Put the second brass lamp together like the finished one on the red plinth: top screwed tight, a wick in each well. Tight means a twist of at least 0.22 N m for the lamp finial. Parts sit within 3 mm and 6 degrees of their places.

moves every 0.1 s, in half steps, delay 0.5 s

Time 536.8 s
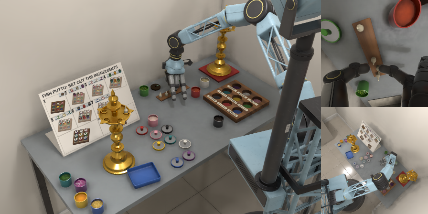C539 R514813675490599496531500405022t500476658i530623659m500521660r470624657e602682624

Rt500505500m500495500
Rt500504500m500495500
Rt500503500m500495500
Rt500504500m500494500
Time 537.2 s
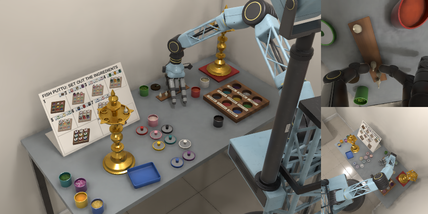C539 R514817675490599497531500405020t500477658i530623659m500520660r470624657e602684625

Rt500500498i500502498m500498498r500500501
Rt500502497i500500499m500495496r500497503
R500500500t500504496i500496504m500492494r500493506
R500482498i500493506m500493496r500493506
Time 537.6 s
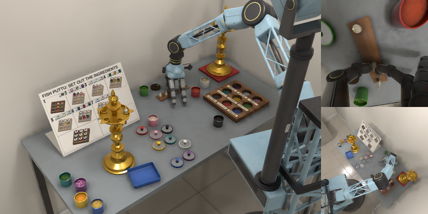C539 R514816675490599497531500405009t500482659i530622659m500514661r470624657e602684625

R499460496i500492506m500492496r500492506
R494432483i500493505r500492506
R490414468500498500500i500494504r500492506
R488404452i500494504r500492505
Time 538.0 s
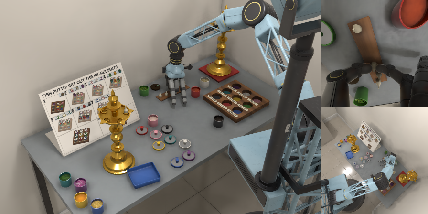C539 R514816675490599497531500405009t500482658i530619662m500513660r470622659e602684625

R486404440i500494504r500492505
R483406431i500494503r500492505
R483410429498502500500r500492505
R484414425498504502500i500497501r500492504
